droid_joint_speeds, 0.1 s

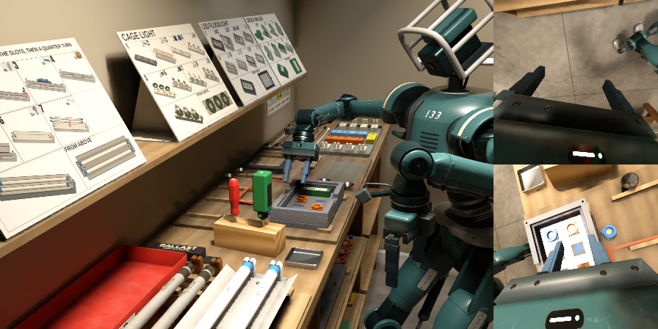R joints 63 73 -65 124 -92 58 -7, 428 -205 126, 32 49 -81, 82 -57 -2, 47. L joints 72 80 -55 89 -94 107 -42, 406 517 183, -1 0 -100, -75 -66 0, 110. Torso joints 404. Base. Camera 854 1396 675, -16 -94 -29, -98 18 -2

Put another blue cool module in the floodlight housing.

[-0.21, 0.85, 0.05, 0.08, 0.33, -0.11, -0.07, 0.53, 0.00, 0.00, 0.00, 0.01, 0.00, 0.00, 0.01, 0.00, 0.000, 0.000, 0.000, 0.00]
